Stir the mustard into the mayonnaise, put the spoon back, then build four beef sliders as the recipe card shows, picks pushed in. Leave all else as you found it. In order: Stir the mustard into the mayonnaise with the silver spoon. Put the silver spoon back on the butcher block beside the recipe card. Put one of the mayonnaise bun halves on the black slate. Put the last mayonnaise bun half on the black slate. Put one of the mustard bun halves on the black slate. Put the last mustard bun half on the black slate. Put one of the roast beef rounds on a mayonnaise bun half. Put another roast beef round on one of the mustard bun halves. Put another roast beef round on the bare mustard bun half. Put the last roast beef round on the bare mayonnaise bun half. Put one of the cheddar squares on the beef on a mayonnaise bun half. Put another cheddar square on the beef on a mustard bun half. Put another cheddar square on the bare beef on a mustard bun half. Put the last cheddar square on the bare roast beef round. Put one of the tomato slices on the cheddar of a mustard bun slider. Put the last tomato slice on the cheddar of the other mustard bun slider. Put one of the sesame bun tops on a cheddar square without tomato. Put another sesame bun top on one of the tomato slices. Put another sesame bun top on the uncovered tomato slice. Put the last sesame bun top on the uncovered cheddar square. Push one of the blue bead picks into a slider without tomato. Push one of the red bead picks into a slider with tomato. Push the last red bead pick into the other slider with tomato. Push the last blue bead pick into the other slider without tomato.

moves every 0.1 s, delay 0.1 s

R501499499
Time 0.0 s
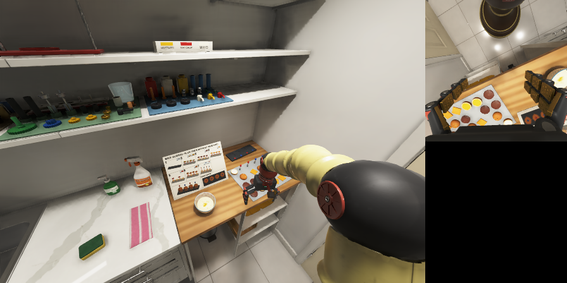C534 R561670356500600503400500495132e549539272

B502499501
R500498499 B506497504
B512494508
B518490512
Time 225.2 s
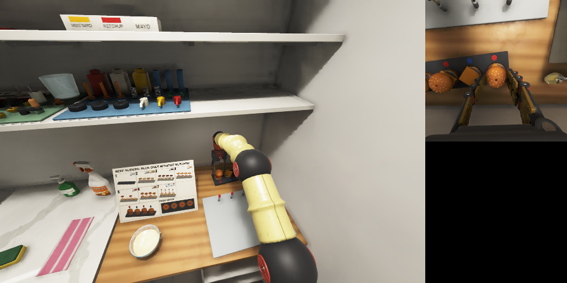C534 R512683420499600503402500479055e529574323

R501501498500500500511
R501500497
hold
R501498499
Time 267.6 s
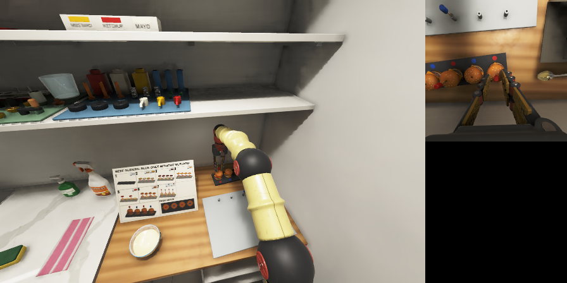C534 R513673420499600496402498479030e530574324

R501494499
R500486498
R503480495
R510479489
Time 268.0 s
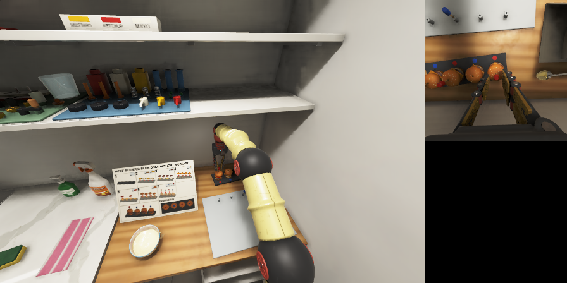C534 R513668419499600496402498479030e530572323

R520483481500501500500
R530488472501502500500
R537493465502503500500
R539495463502503500500
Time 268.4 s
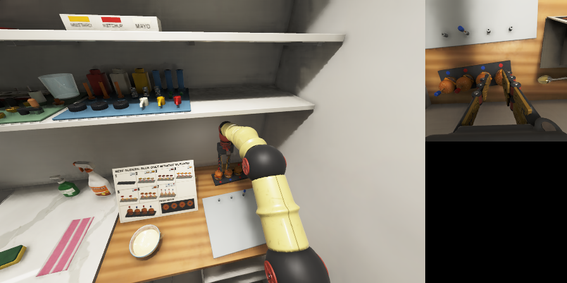C534 R524664409498600498402498482030e536561312

R538497463501502500500
R537500463501502500500
R537505464501503499500
R537509464501503499500
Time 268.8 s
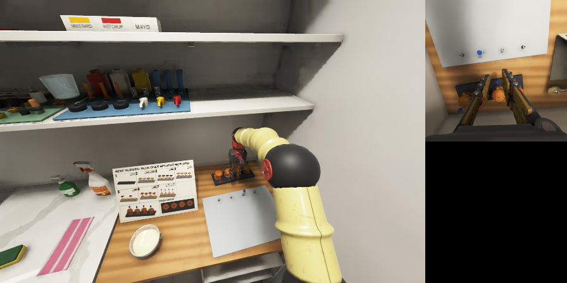C534 R539664393498600501401499486030e543552298

R531515469501502500500
R523520477501501500500
R515521486500501499500
R507517494
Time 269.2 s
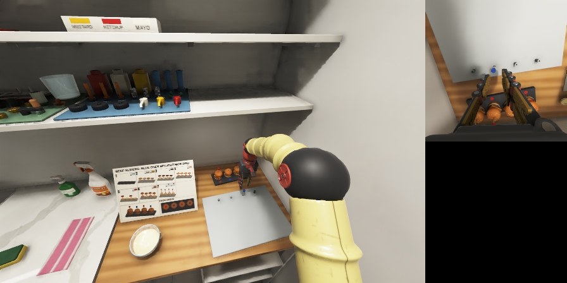C534 R549673384498600503401499488030e546550293

R503512498
R501508498
R500504498
hold
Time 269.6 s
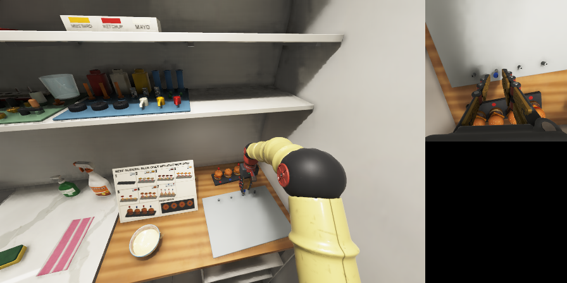C534 R550677383499600502401499488030e546551294

hold
hold
R502506499
R502512498
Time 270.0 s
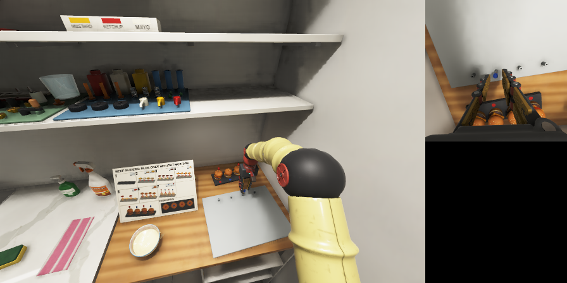C534 R550678383499600503401499488030e546551295

R501512498
R501507499
hold
hold
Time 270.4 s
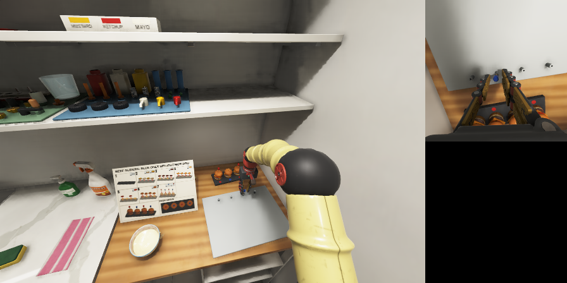C534 R550683383499600502401499488030e546553296

R500498499
R500499499500500500477
hold
hold
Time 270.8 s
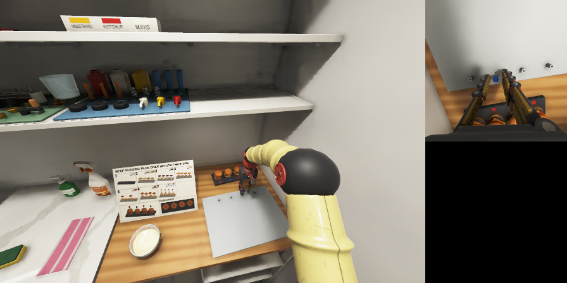C534 R550683383499600502401499488030e546553297

hold
hold
hold
hold
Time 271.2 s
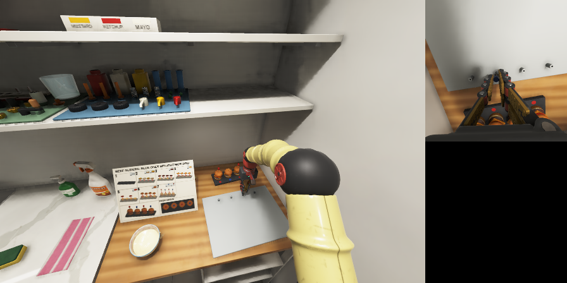C534 R550683383499600502401499488013e546553297

hold
R501499499501500500495
hold
hold
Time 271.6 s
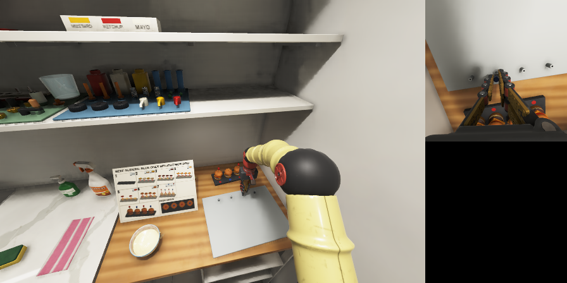C534 R550683383499600503401500488012e546553296

hold
hold
hold
R501488499
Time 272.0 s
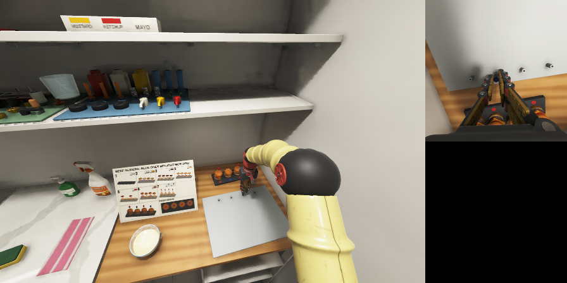C534 R550683383499600503401500488012e546553296

R501477500
R499465502
R497462506
R491464519
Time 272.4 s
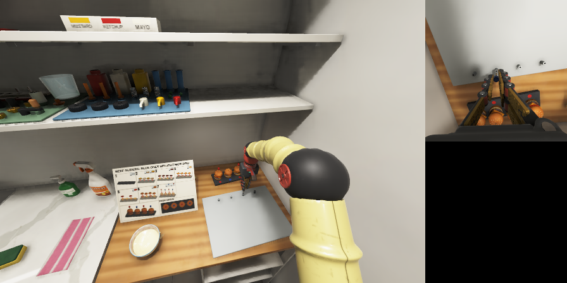C534 R549670385499600504401500488012e546549292

R485472532
R479482544
R476490549
R475496551
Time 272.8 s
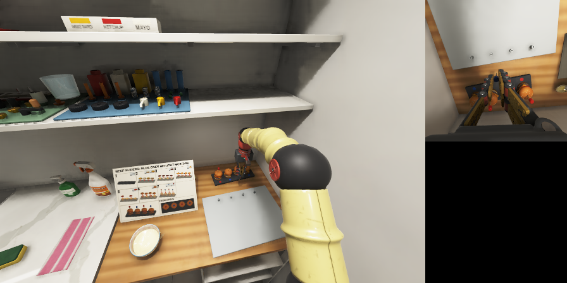C534 R541662402500600502401500488012e543554304

R475499550
R478501545501500501500
R482503537
R489506525
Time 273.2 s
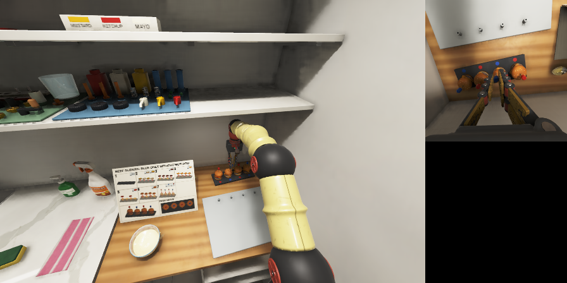C534 R532662421499600502401499488012e539567319

R493509514
R497508505
R499507500
R501504499
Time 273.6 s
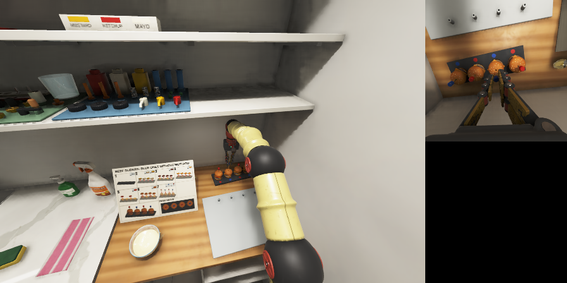C534 R530666425499600503401499488012e538571323

R501501499
hold
hold
R501499498499500500500
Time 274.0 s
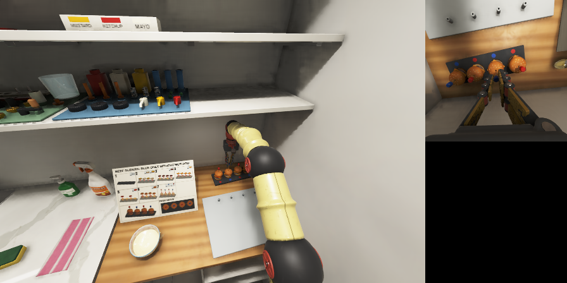C534 R530667425499600503401499488012e538571323

R501501496496500500500
R502503495494500501500
R502504496495500501500
R502503498
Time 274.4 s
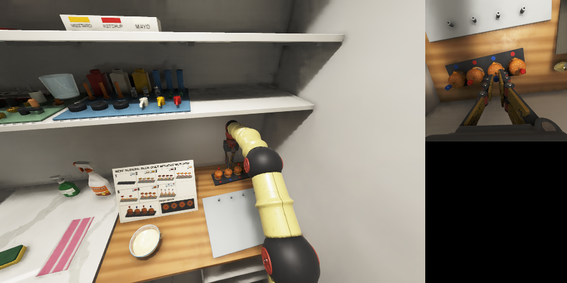C534 R530668424498600496401498488012e538574326

R501503498
R501503497
R501504497
R501506498
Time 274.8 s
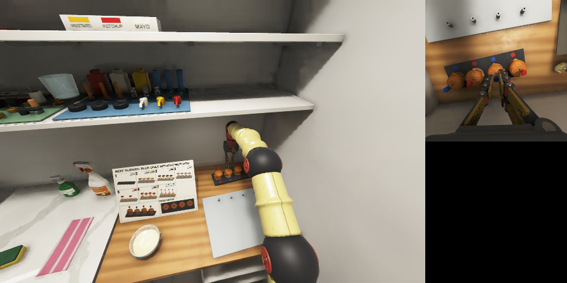C534 R530669424498600496401498488012e538574326

R501499499500500500500
hold
hold
hold
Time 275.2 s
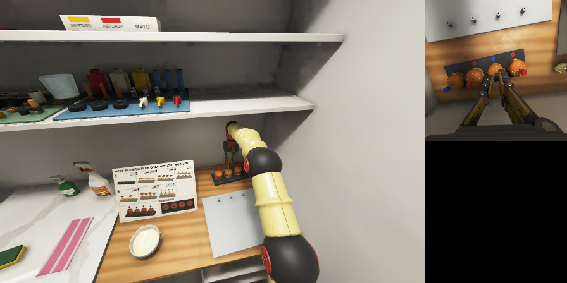C534 R530670424498600496401498488012e538575326

hold
hold
R501494498499500500500
R500491498
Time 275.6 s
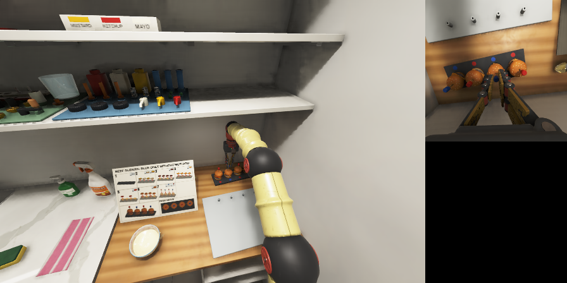C534 R530669424498600496401498488012e538574326

R500491499
R500493498
R501495498
hold
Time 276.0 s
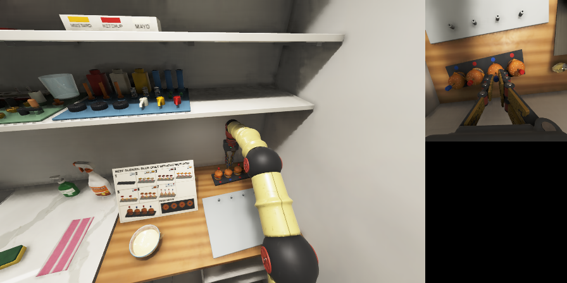C534 R530667423498600495401498488012e538574326

hold
hold
R501499500502500499500
R501501500504500498500
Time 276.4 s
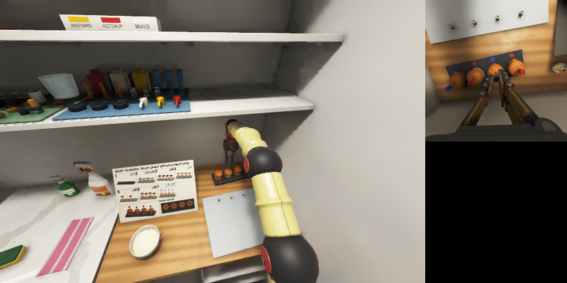C534 R530667424499600496401498488012e538574325

R501502499504500498500
R501503499
R502504499
R502506499
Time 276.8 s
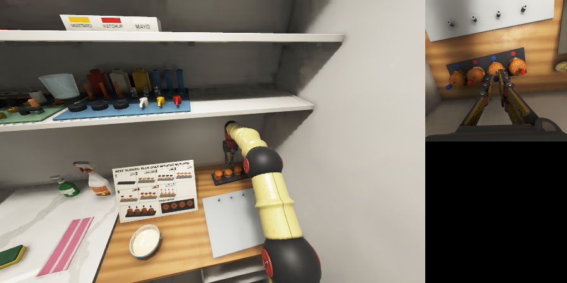C534 R530669424501600500401501488012e537573325

R502505499
R501503499
R501503499
R501503500
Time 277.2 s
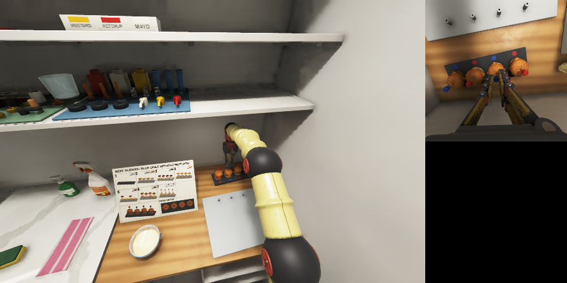C534 R530671424501600500401501488012e537573325

R502504500
R502503500
R501503500
R501503499
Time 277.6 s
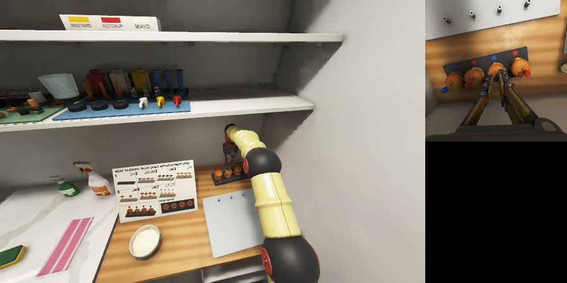C534 R530673425501600500401501488012e537575326

R501504499
R501506499
R501499499
hold
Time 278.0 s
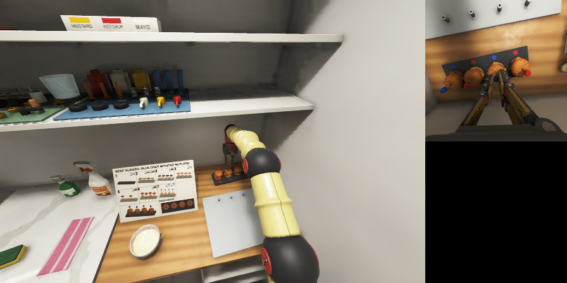C534 R530674425501600500401501488012e537575327

hold
hold
hold
hold
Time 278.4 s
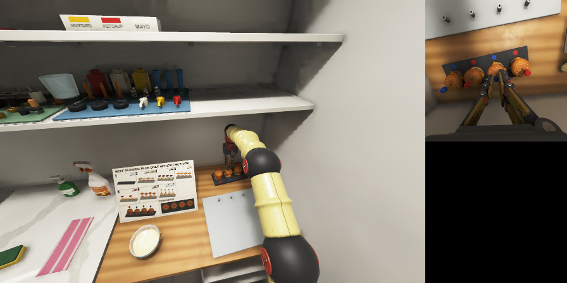C534 R530674425501600500401501488012e537575326

R501499498500500500518
hold
hold
hold
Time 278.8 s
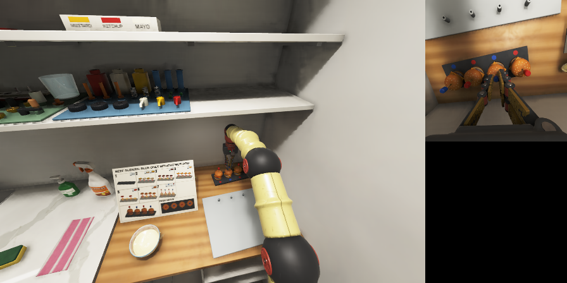C534 R530674425501600500401501488018e537575326

hold
hold
hold
R501492499
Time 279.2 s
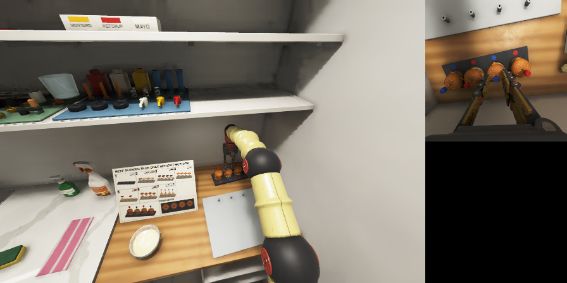C534 R530674425501600500401501488030e537575326

R500484498
R502479492
R504480482
R508483467
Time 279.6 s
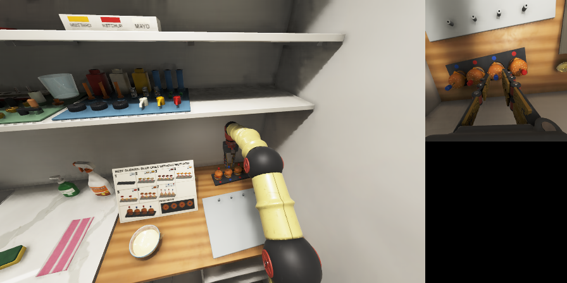C534 R531667421501600500401501488030e538570321

R510487454501501500500
R510491447501501501500
R509495445
R509502448500501501500
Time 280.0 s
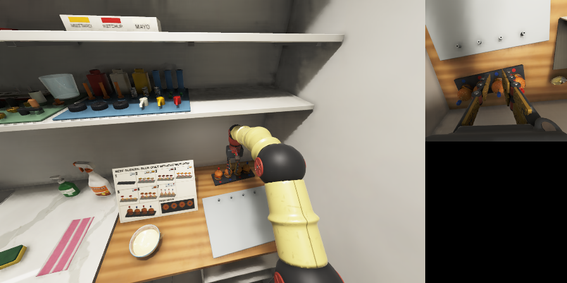C534 R534664401500600502401500489030e540555304

R509508451
R509514457
R508518466500500500500
R505519478
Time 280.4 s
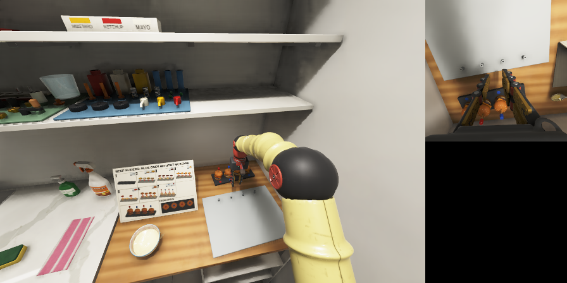C534 R537670383499600503401500490030e542549292

R503515490
R501509497
hold
hold
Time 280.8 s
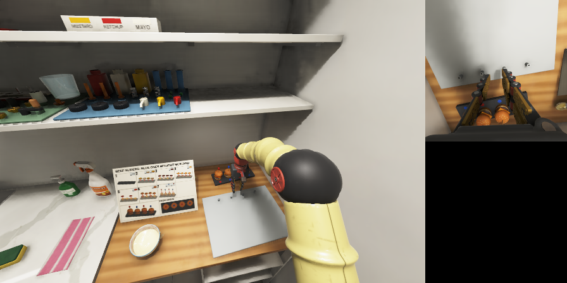C534 R537675381499600503401500490030e542549291

hold
hold
hold
hold
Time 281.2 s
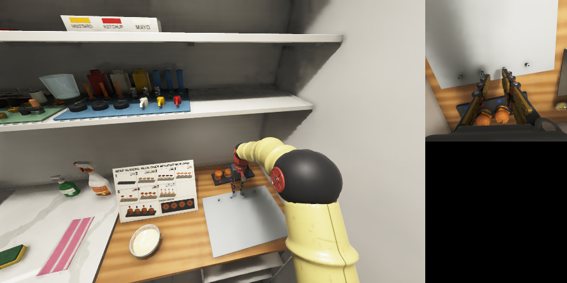C534 R537675381499600503401500490030e542549292

hold
hold
hold
hold
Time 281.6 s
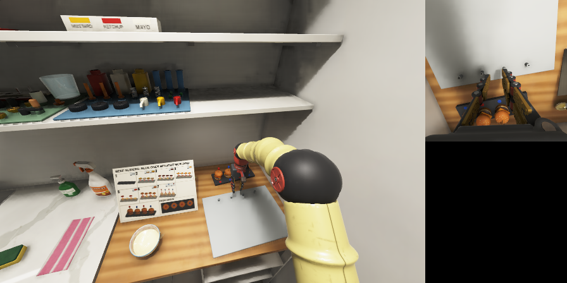C534 R537675381499600503401500490030e542549291

hold
hold
hold
hold
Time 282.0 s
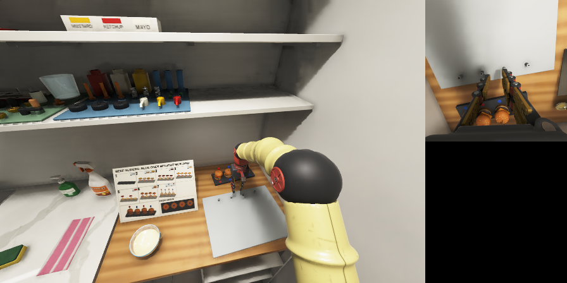C534 R537675381499600503401500490030e542549291

hold
hold
hold
hold
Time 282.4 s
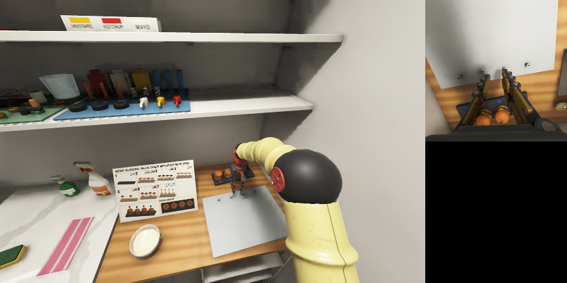C534 R537675381499600503401500490030e542549291

done
